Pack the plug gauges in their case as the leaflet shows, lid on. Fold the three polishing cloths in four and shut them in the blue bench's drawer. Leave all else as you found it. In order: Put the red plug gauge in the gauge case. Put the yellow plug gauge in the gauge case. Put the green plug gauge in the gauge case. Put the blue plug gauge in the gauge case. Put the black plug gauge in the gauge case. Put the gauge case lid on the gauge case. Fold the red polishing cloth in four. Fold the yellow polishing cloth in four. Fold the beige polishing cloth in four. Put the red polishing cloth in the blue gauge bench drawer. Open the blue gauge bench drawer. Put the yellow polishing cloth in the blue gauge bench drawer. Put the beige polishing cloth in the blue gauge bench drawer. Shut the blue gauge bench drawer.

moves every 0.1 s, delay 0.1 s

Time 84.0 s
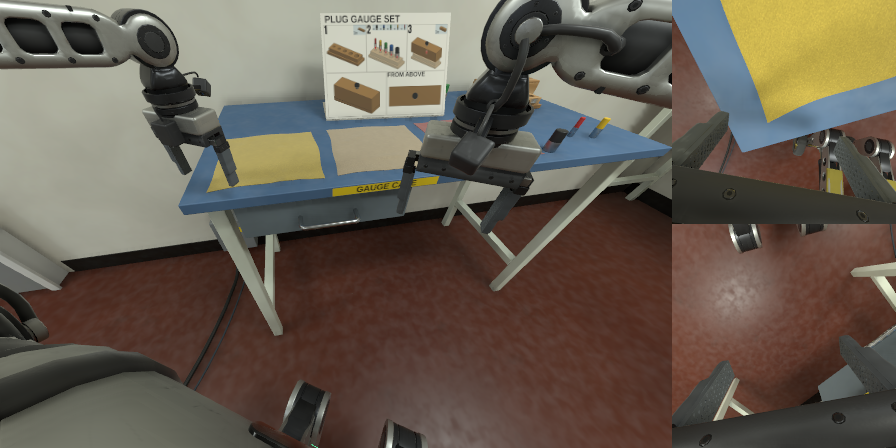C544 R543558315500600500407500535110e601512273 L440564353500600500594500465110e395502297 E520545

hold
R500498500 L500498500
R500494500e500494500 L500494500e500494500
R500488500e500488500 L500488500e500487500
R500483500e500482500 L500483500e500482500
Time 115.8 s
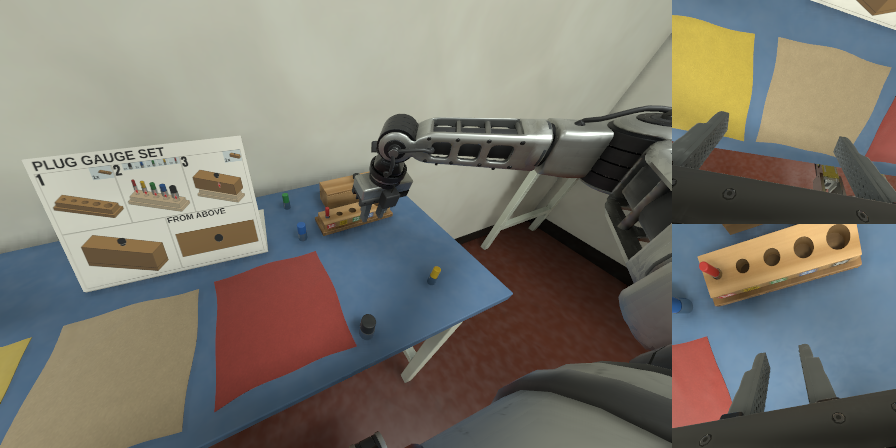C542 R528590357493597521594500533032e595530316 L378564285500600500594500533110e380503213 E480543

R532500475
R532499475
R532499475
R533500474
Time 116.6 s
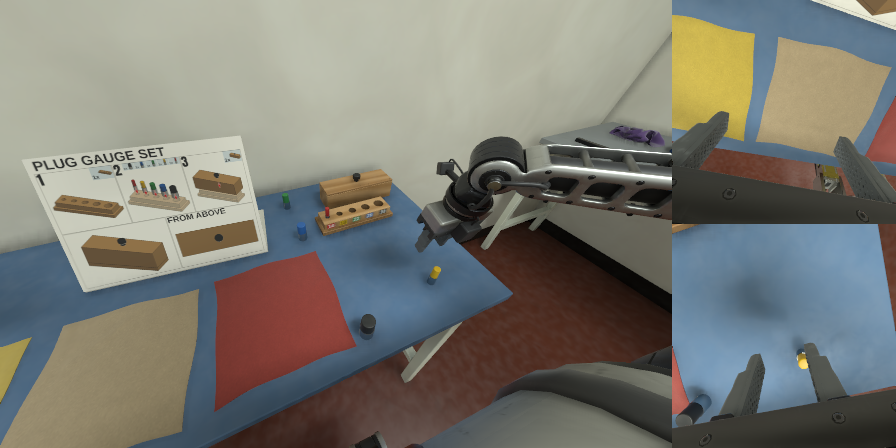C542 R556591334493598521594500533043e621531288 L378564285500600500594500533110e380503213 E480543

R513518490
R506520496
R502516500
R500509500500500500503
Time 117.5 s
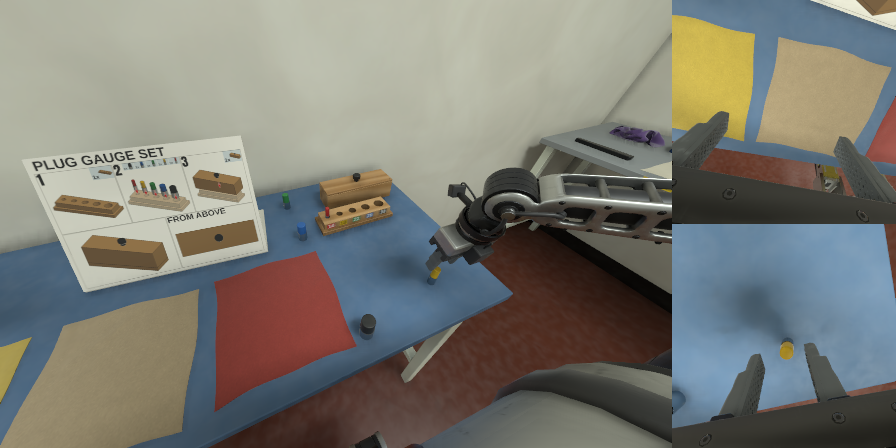C542 R561599330493598520594500533043e624531280 L378564285500600500594500533110e380503213 E480543

R500500500500500500495
hold
hold
R501509500500500500496
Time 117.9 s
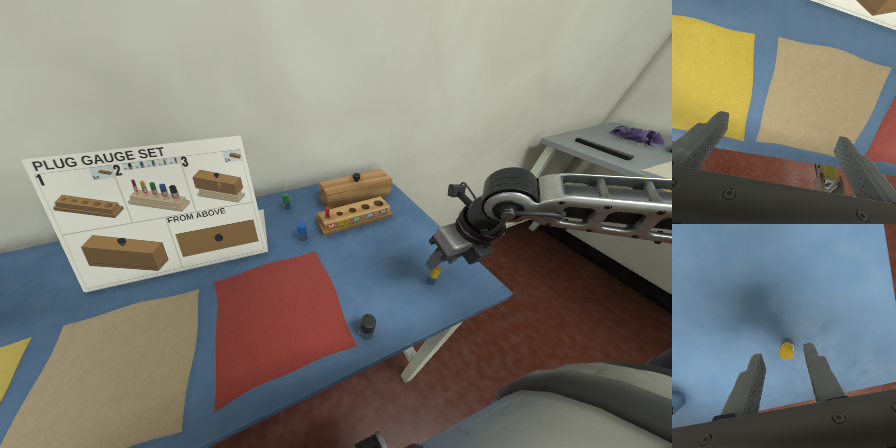C542 R561599330493598520594500533041e624531280 L378564285500600500594500533110e380503213 E480543

R502519500500500500493
R502523500
R501521500
R500513500
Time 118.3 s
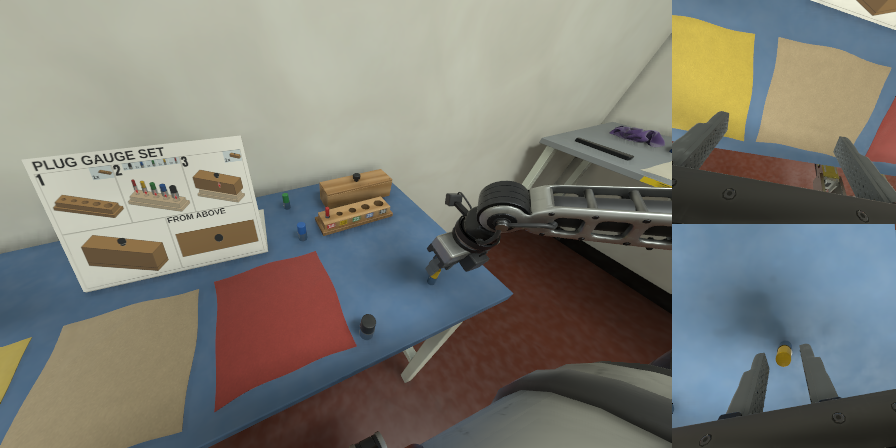C542 R562606330493598520594500533034e624532281 L378564285500600500594500533110e380503213 E480543

R500504500
hold
hold
R500500500500500500466
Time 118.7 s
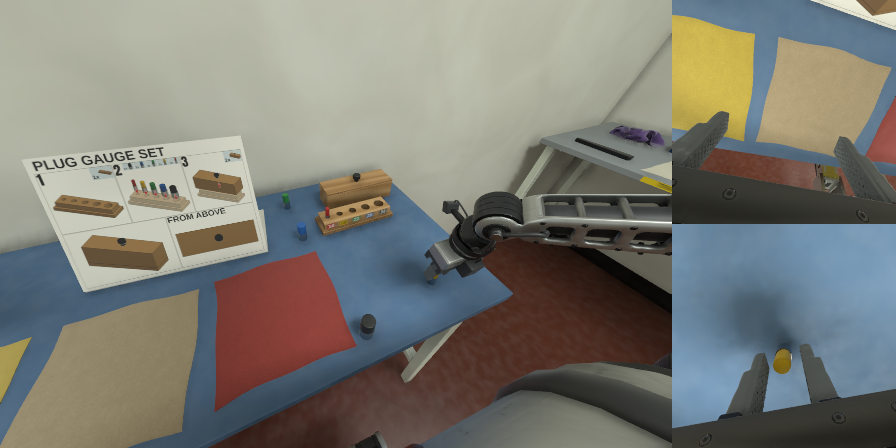C542 R562609330493598520594500533034e623532282 L378564285500600500594500533110e380503213 E480543

hold
hold
hold
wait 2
R500493500
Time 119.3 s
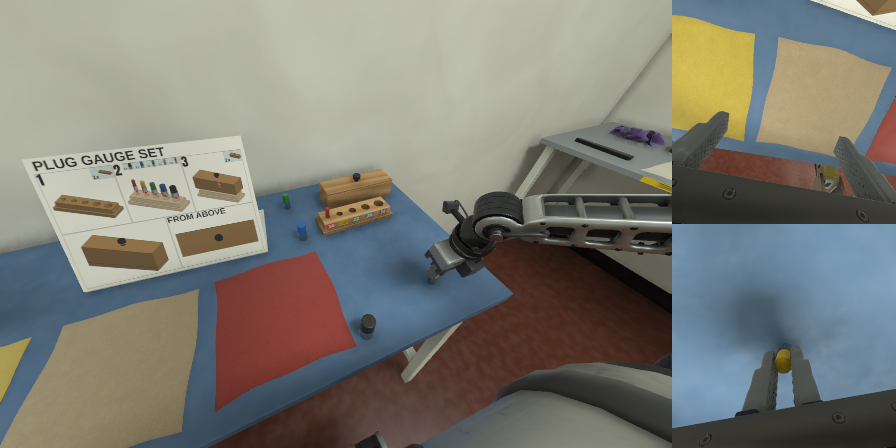C542 R562609330493598520594500533015e623532282 L378564285500600500594500533110e380503213 E480543

R500484500
R500473500
R500466500
R498464502
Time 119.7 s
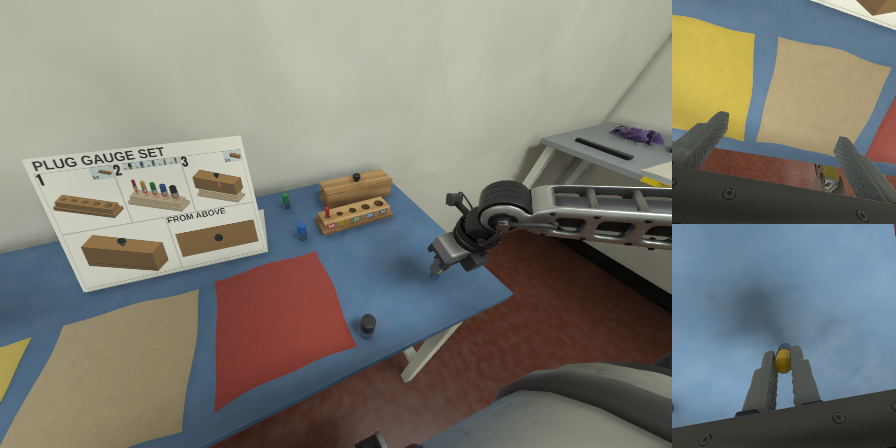C542 R562603330493598520594500533015e624531280 L378564285500600500594500533110e380503213 E480543

R495466505
R488474512
R480484519
R474494525e481497538 Le500500501
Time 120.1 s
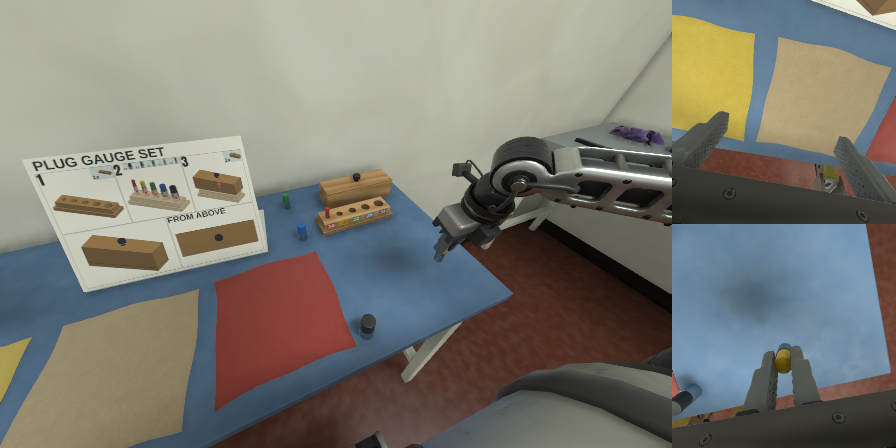C542 R559588333493598520594500533015e624530282 L378564285500600500594500533110e380503213 E480543

R470500528
R469500530
R468501529
R468500529
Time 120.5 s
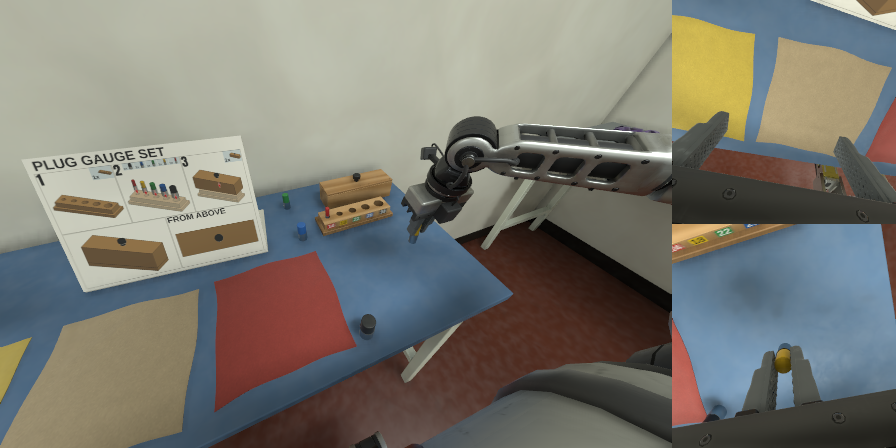C542 R547587345493598520594500533015e614529299 L378564285500600500594500533110e380503213 E480543

R469500528
R470500528501500500500
R470500528
R470500529
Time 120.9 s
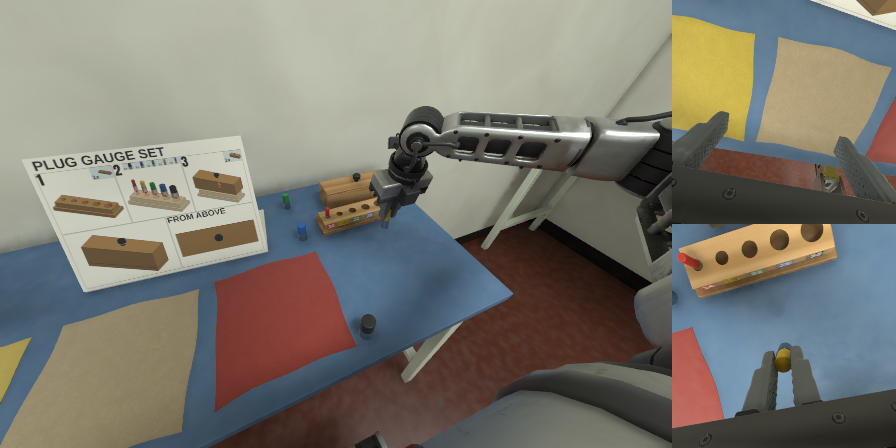C542 R533587358493598520594500533015e600529313 L378564285500600500594500533110e380503213 E480543

R470500530e465497520
R470500531
R470499530
R470500529
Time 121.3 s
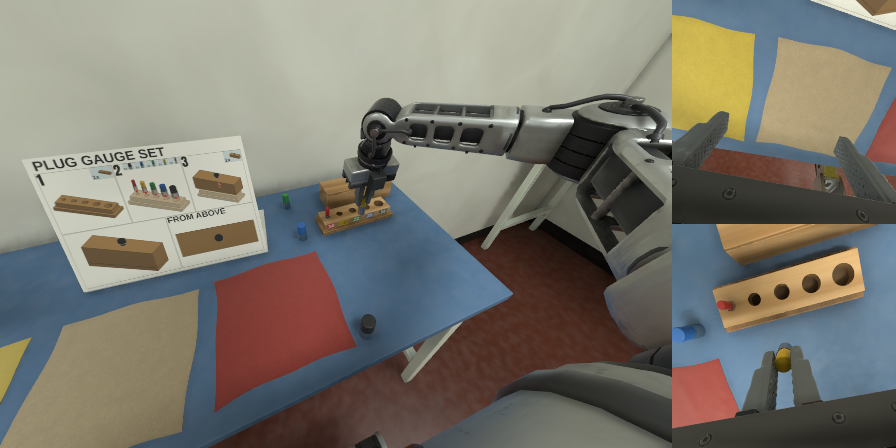C542 R520587371493598520594500533015e585528322 L378564285500600500594500533110e380503213 E480543

R472502527
R480510520
R489517512
R496519505
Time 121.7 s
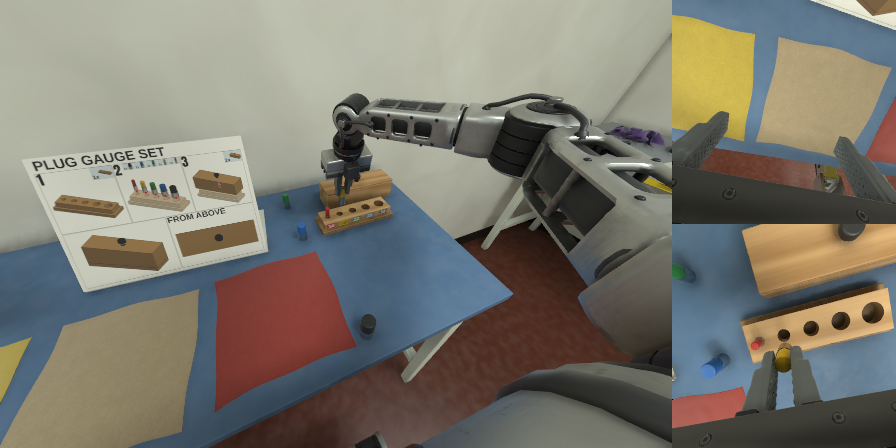C542 R509588382493598520594500533015e569530327 L378564285500600500594500533110e380503213 E480543

R499516501
R500509500
hold
hold
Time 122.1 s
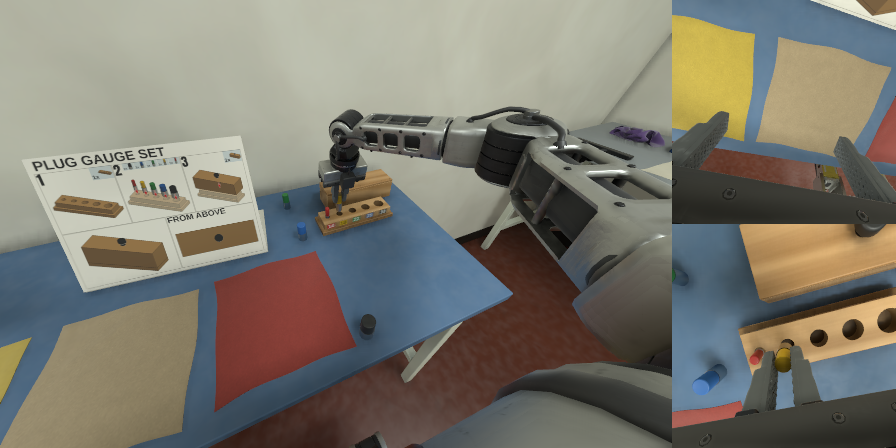C542 R507596384493598520594500533015e567533328 L378564285500600500594500533110e380503213 E480543

hold
R500501500
R500503500
R500505500
R500505500
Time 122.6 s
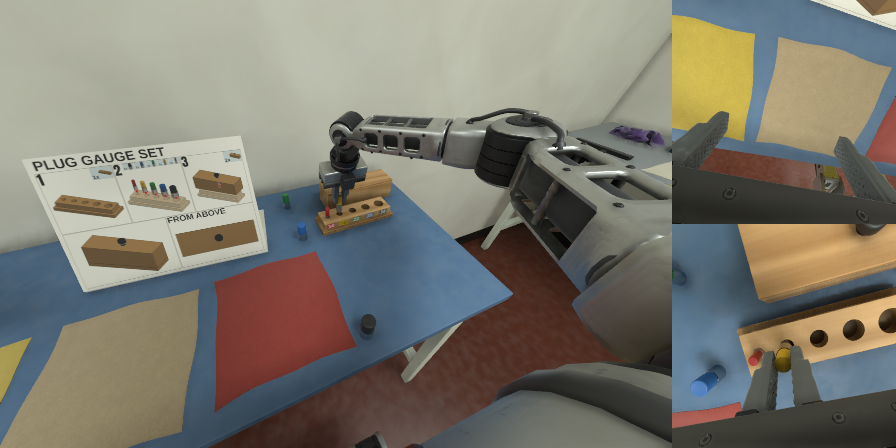C542 R507597384493598520594500533015e567534328 L378564285500600500594500533110e380503213 E480543

R500505500
R500505500
R500505500
R500505500
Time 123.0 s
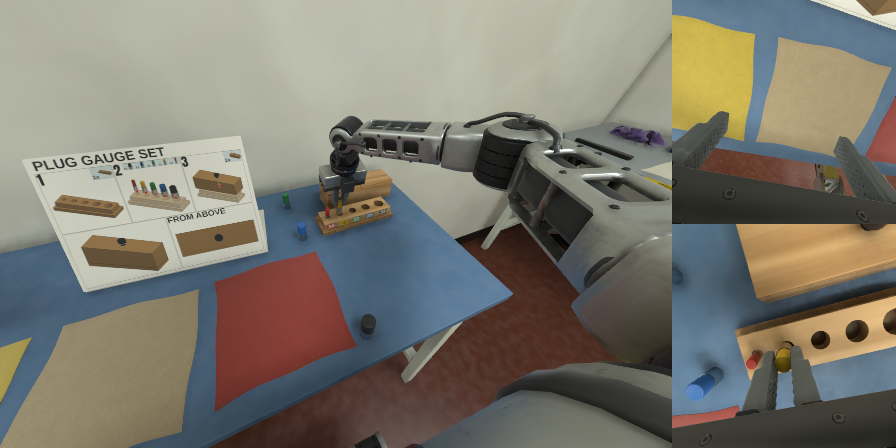C542 R507599384493598520594500533015e566535328 L378564285500600500594500533110e380503213 E480543

R500504500
R500505499499499500500
R499505500
R499504500
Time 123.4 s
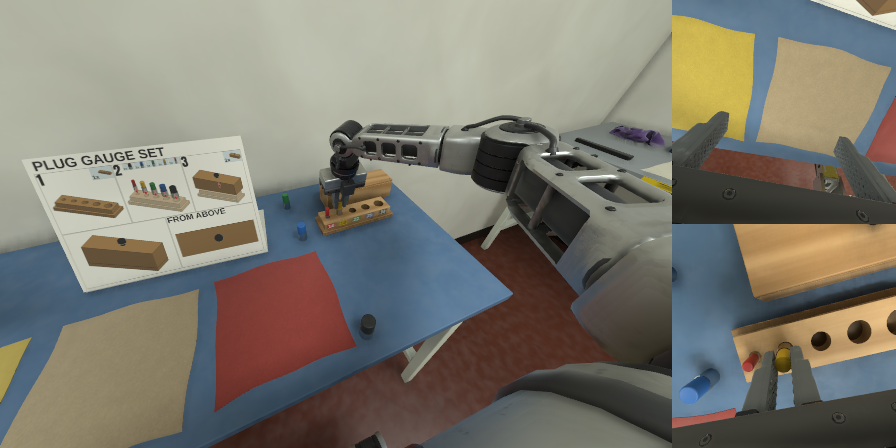C542 R507601384493598520594500534015e566536328 L378564285500600500594500533110e380503213 E480543

R499504500
R500505499
R500505499
R499505499
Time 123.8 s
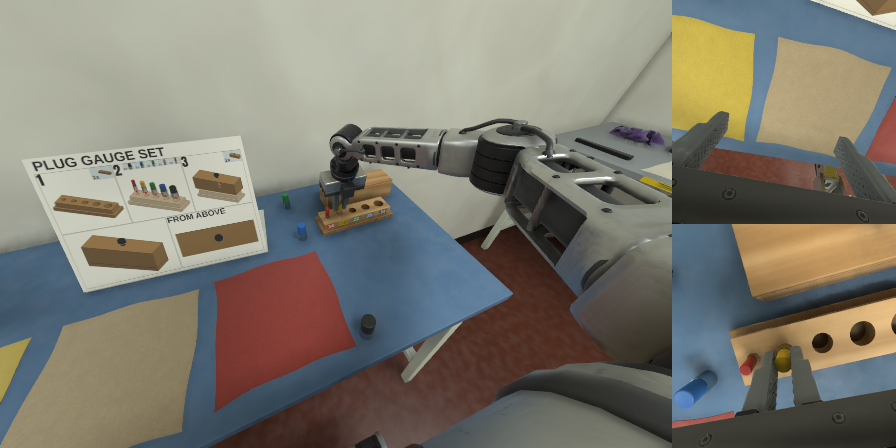C542 R507603384493598520594500534015e566537328 L378564285500600500594500533110e380503213 E480543

R499504500
R499504500
R499505499
R500500500500500500500
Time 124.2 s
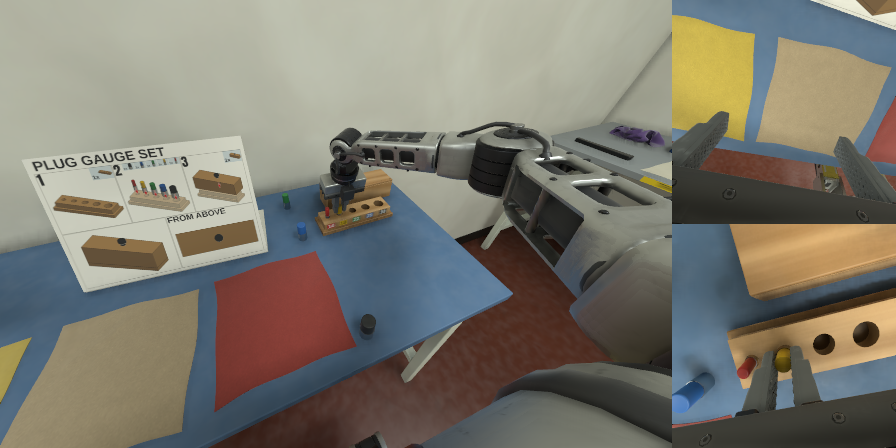C542 R507605384493598520594500534015e565538328 L378564285500600500594500533110e380503213 E480543

hold
R499500500
hold
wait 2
R499500500500500501515
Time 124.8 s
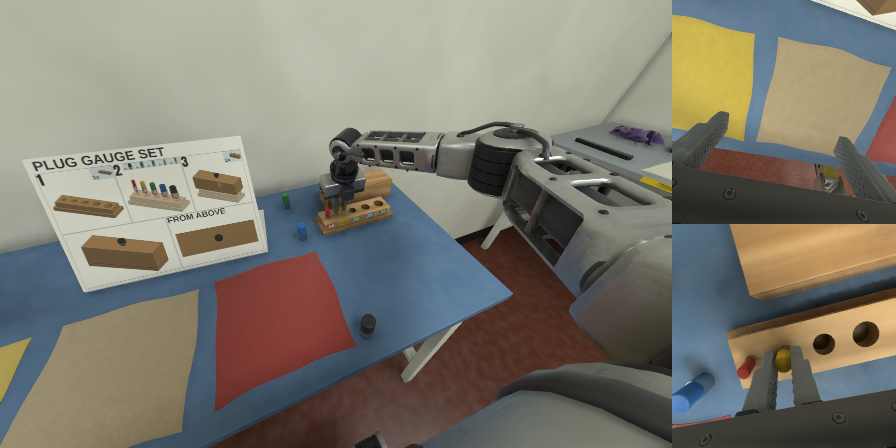C542 R507605384494598520594499534015e565538328 L378564285500600500594500533110e380503213 E480543

R499500500500500501511
hold
hold
hold
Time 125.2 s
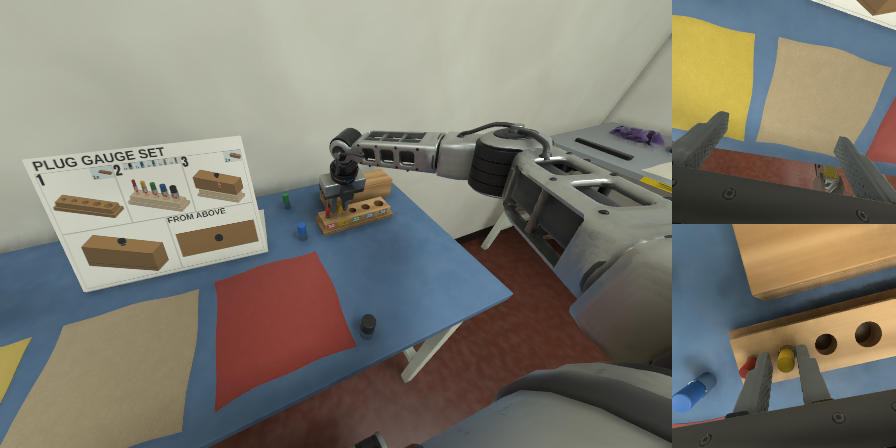C542 R507605384493598520594500534026e565538328 L378564285500600500594500533110e380503213 E480543

hold
R501494500
R501486501500500500505
R499476501
R497471501
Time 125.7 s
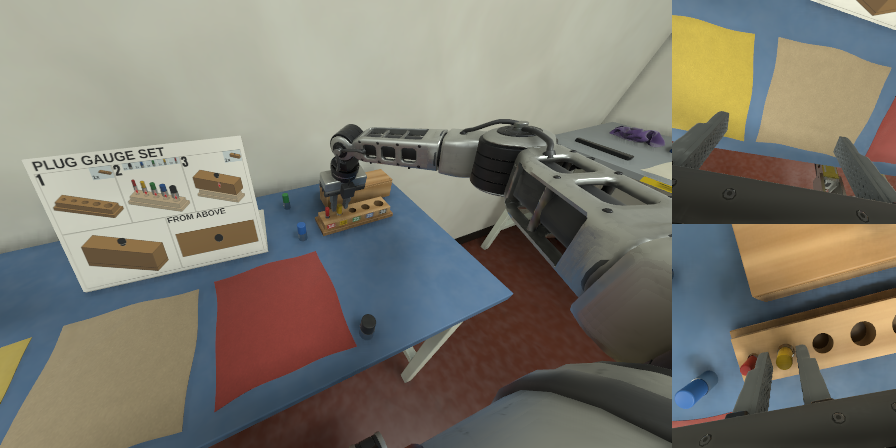C542 R507602384493598520594500534031e566536328 L378564285500600500594500533110e380503213 E480543

R490474505503499501500
R481482509506498503500
R472490513510497505500
R465497516512495506506
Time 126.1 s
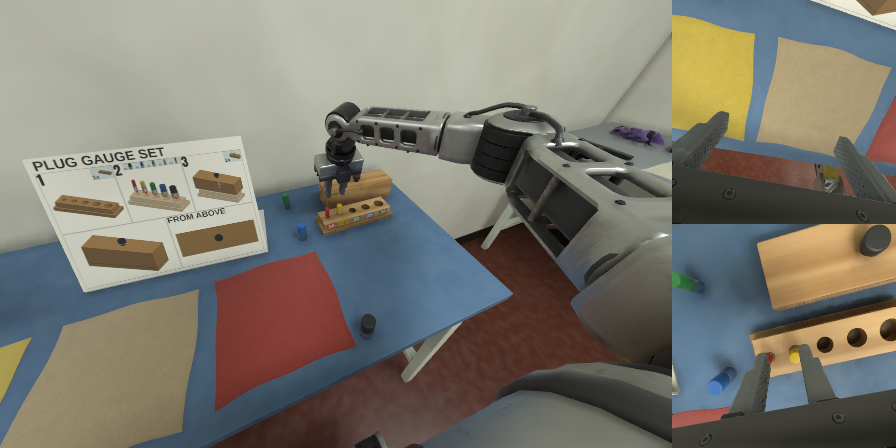C542 R503591386490597524594501535031e564532328 L378564285500600500594500533110e380503213 E480543

R461501517513495506500
R459502518513495506508
R460502518513495506500
R461502517514496507503
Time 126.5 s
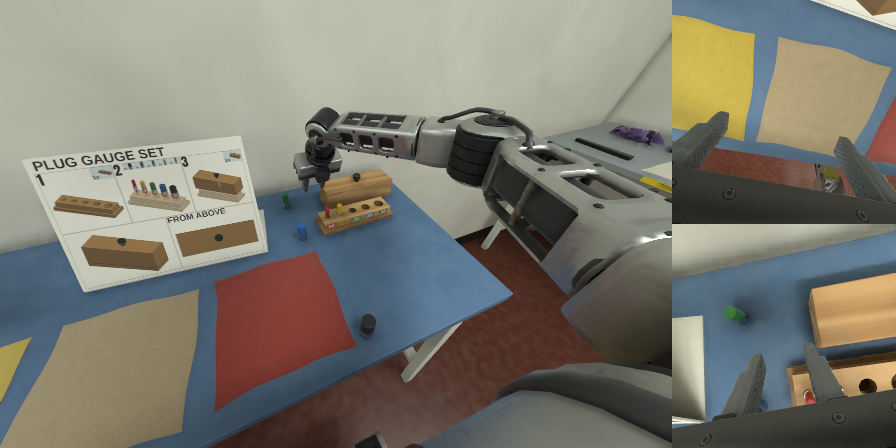C542 R486591394480589541591501542040e555534329 L378564285500600500594500533110e380503213 E480543

R462502516514496507500
R463502515513495506500
R469506513511496505500
R477511511508497504500
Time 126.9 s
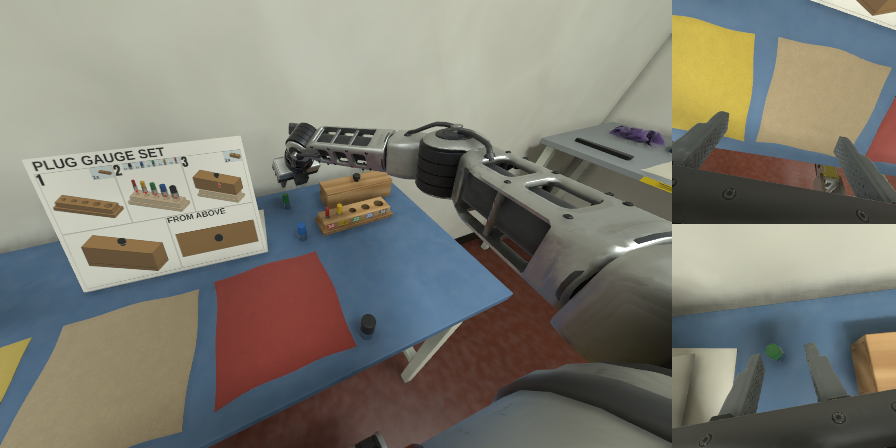C542 R469591402469577556587500549043e543538328 L378564285500600500594500533110e380503213 E480543

R489515507504498503500
R498514503502500501505
R501509501501500500500
R500503500500500500497
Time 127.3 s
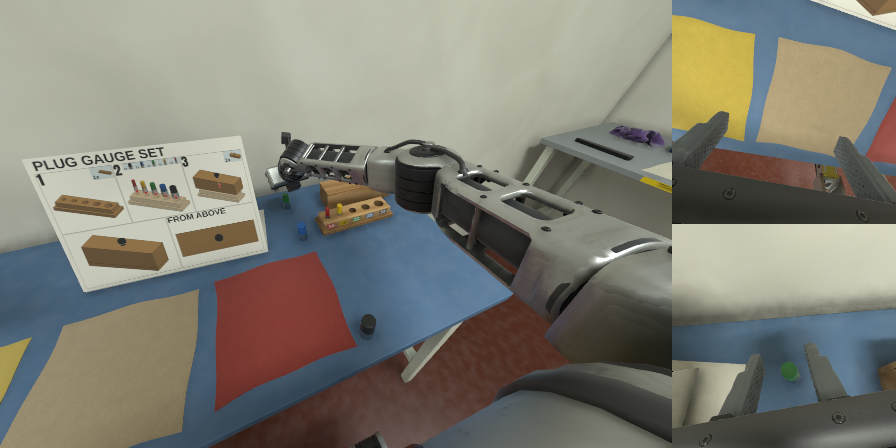C542 R464597405464571560586500551048e537543325 L378564285500600500594500533110e380503213 E480543

hold
hold
hold
hold
R500511500500500500496
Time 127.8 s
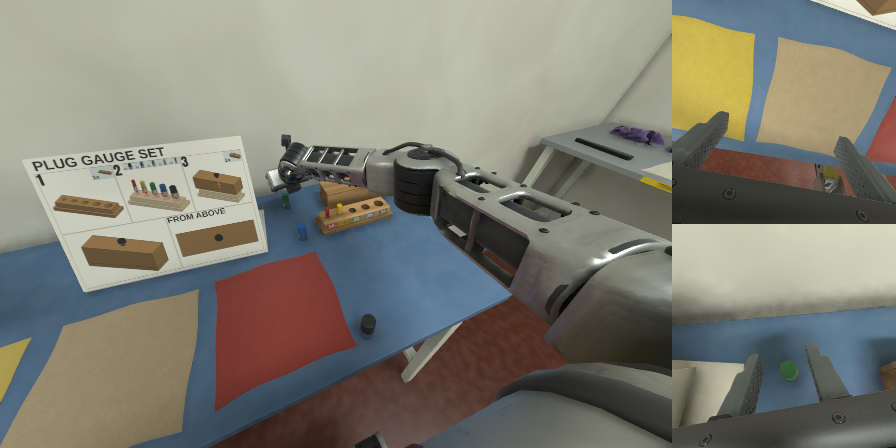C542 R463598405464571560586500551045e536544325 L378564285500600500594500533110e380503213 E480543

R500522501500500500493
R499527500
R499524500500499501500
R500515500
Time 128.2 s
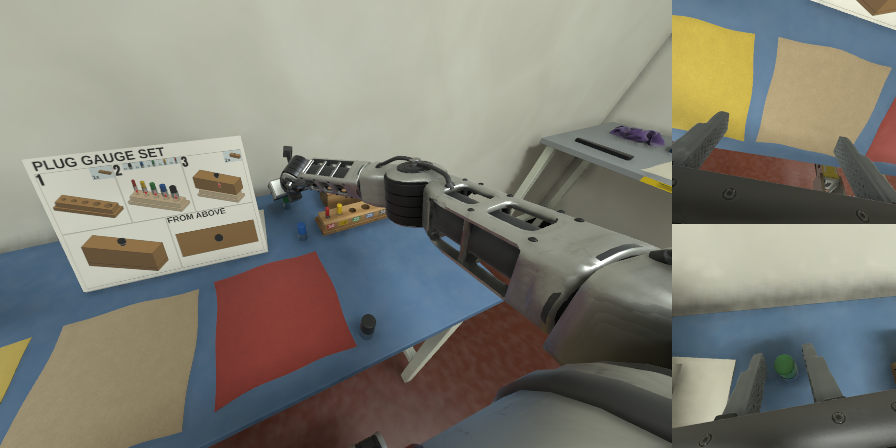C542 R463607405464571560586500551038e533548324 L378564285500600500594500533110e380503213 E480543

hold
R500500500
hold
R500500500500501500462
hold
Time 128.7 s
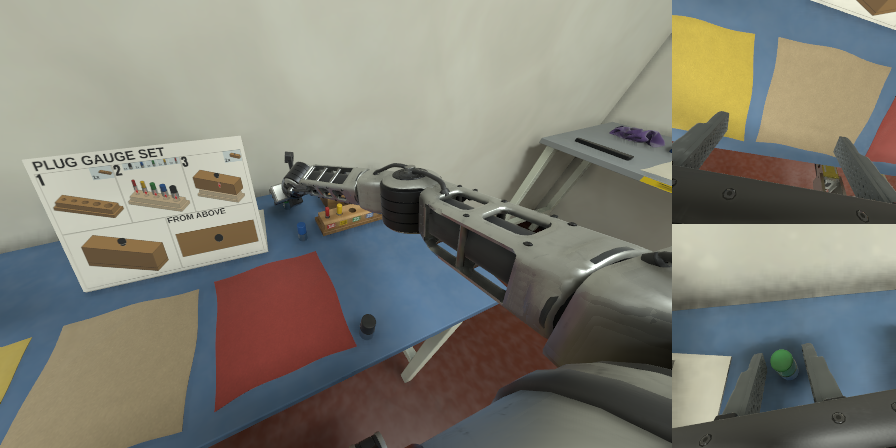C542 R463609405463571560585500552038e532550323 L378564285500600500594500533110e380503213 E480543

hold
R501500501
hold
hold
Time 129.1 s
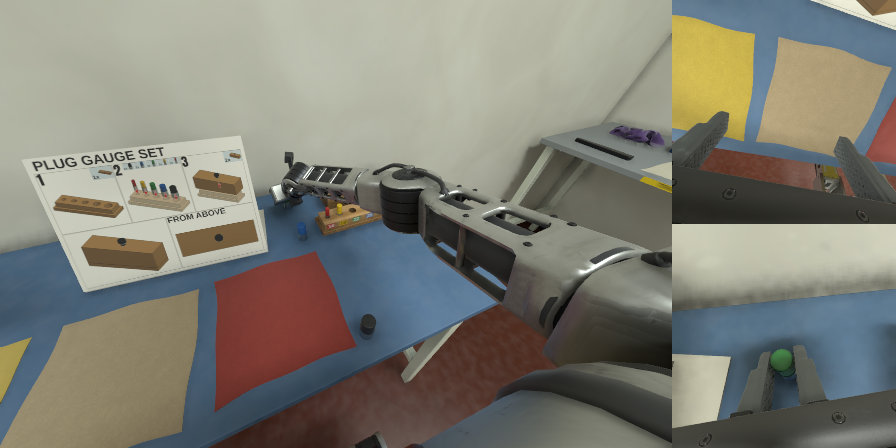C542 R463609405464571560586500551021e532550322 L378564285500600500594500533110e380503213 E480543

hold
R500493499
R500484499
R500472501
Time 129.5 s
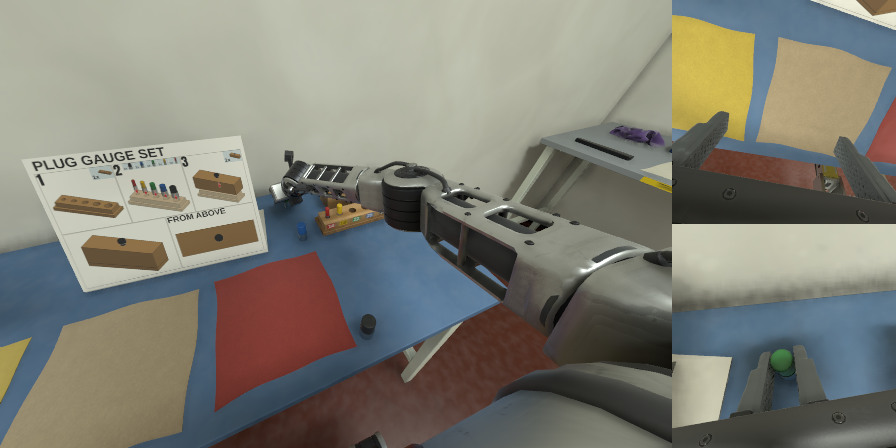C542 R463607405464571560586500551021e533550323 L378564285500600500594500533110e380503213 E480543

R500465501
R499460500
R501460498
R508467497
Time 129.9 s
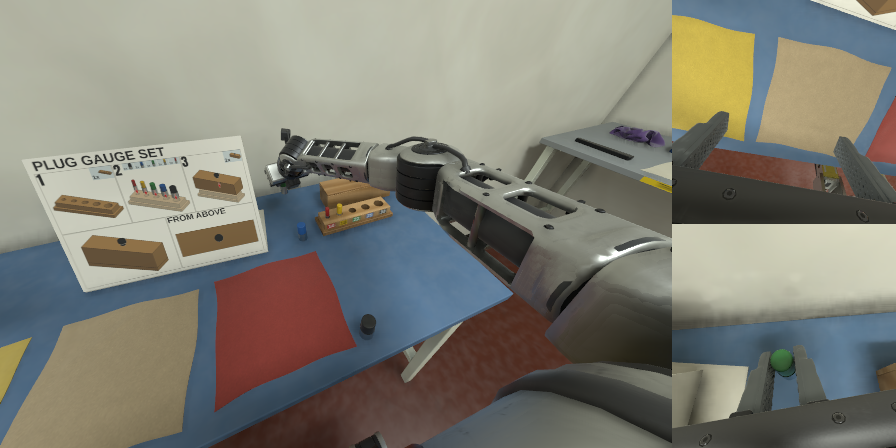C542 R463594405464571560586500551021e537542326 L378564285500600500594500533110e380503213 E480543

R517476496500501500500
R528488493500503500500e534487506
R538497490500504500500
R542502489500504500500
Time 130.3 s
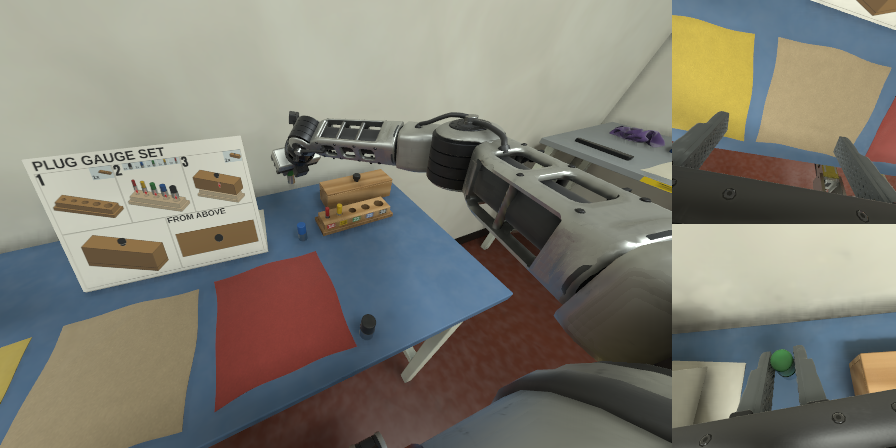C542 R473583402466571562587500549021e549535328 L378564285500600500594500533110e380503213 E480543

R542505490500504500500
R541505490500505500500
R542504489500505499500
R541503489500504499500
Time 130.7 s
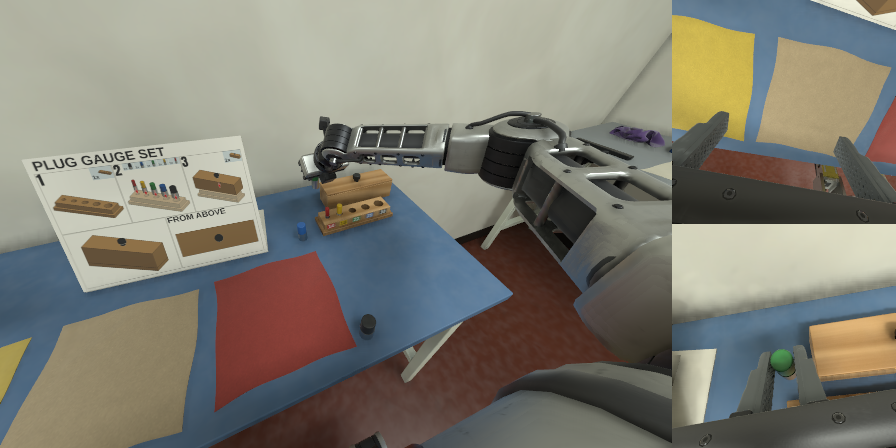C542 R491584397470571564591500542021e568534327 L378564285500600500594500533110e380503213 E480543

R541504489499504500500
R541504489499504500500e534498488
R539505489500504500500e533498486
R529513492500503500500e521504490
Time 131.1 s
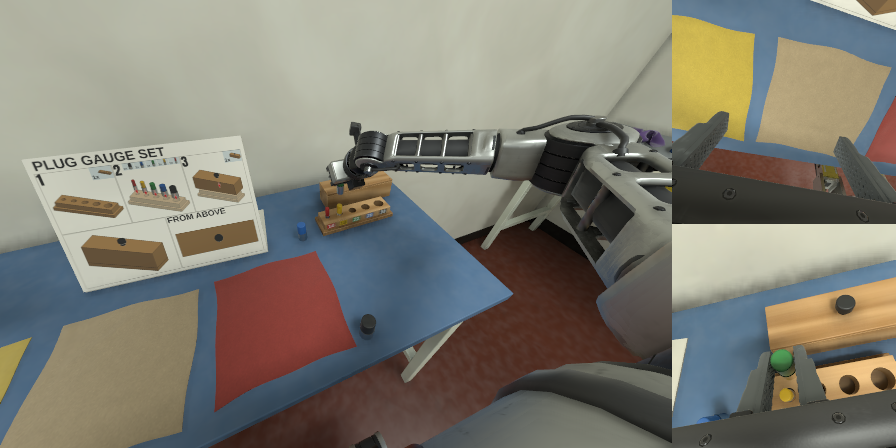C542 R510586392474571566593500537021e584534322 L378564285500600500594500533110e380503213 E480543

R517521495500502500500e511506494
R507521498e503507498
R503516499
R500509499
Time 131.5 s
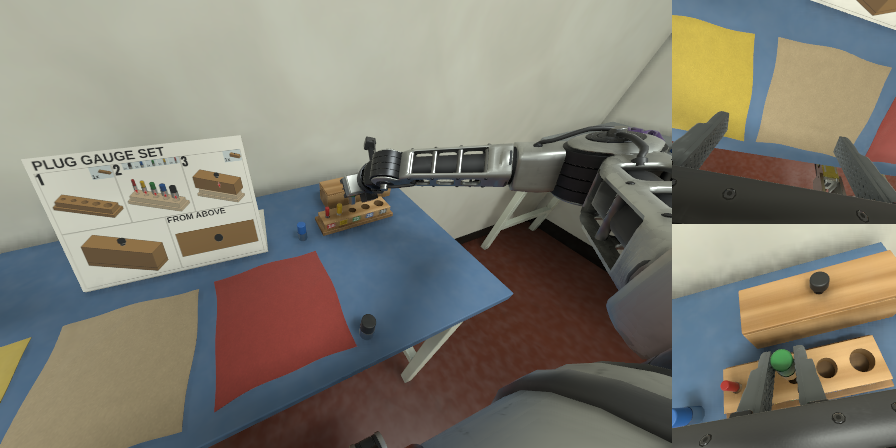C542 R516594390476571566594500534021e591536319 L378564285500600500594500533110e380503213 E480543

hold
R500500500
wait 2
R501502500
R501504501500499500500
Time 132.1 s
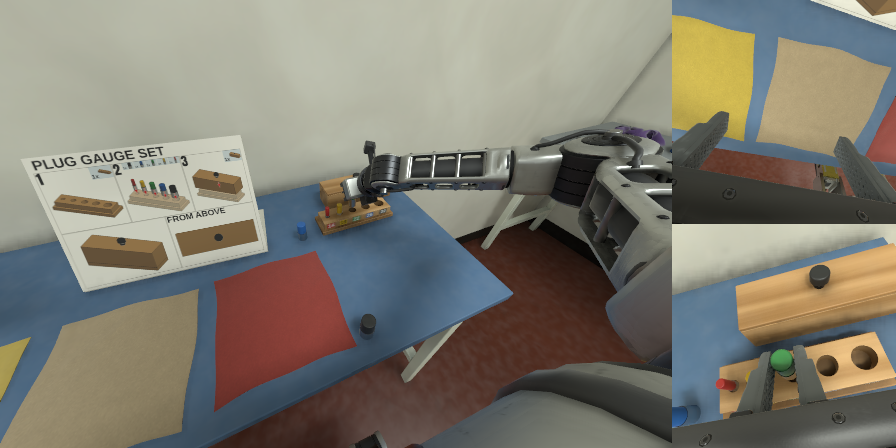C542 R516595389476571566594500534021e590537319 L378564285500600500594500533110e380503213 E480543

R501505501
R501505500
R501505500
R501505500
